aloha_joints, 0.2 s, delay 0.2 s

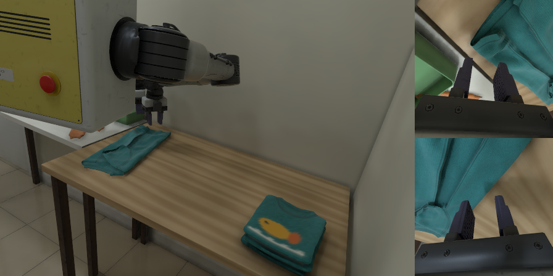R joints 80 15 -105 90 80 -76 35, 497 -14 110, 0 -5 -100, 69 -72 4, 34. L joints 83 22 -108 71 96 -64 -12, 609 114 100, -2 -11 -99, -87 -50 7, 34. Torso joints 393. Base. Camera -511 -475 533, 90 20 -40, 27 -96 12
[1.440, 0.377, -1.890, 1.233, 1.671, -1.112, -0.211, 0.37, 1.403, 0.262, -1.825, 1.579, 1.390, -1.329, 0.603, 0.36, 0.393, 0.000, 0.000, 0.000]

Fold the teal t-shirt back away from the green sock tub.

[1.433, 0.367, -1.902, 1.220, 1.632, -1.128, -0.410, 0.37, 1.402, 0.272, -1.832, 1.468, 1.428, -1.263, 0.183, 0.36, 0.394, 0.000, 0.000, 0.000]
